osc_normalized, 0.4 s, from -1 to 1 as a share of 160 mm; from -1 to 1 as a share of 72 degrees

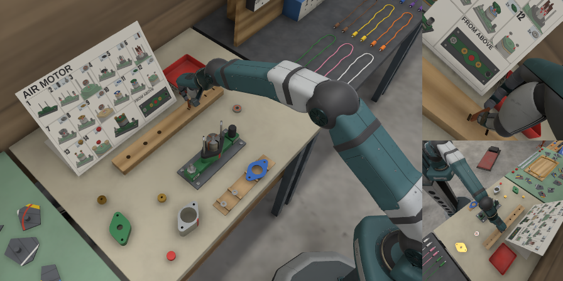R 561 -555 77, 0 -7 -100, 71 -71 5, 0, tips 16 36 124, 16 58 125, 7 44 67. Base. Camera 514 238 964, -2 -58 -82, -100 3 0

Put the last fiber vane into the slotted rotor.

[-0.187, 0.398, 0.279, -0.008, -0.026, 0.001, 1.00, 0.000, 0.000, 0.000, 0.000, 0.000, 0.000, 0.000, 0.007, -0.008, 0.000, 0.000, 0.000]
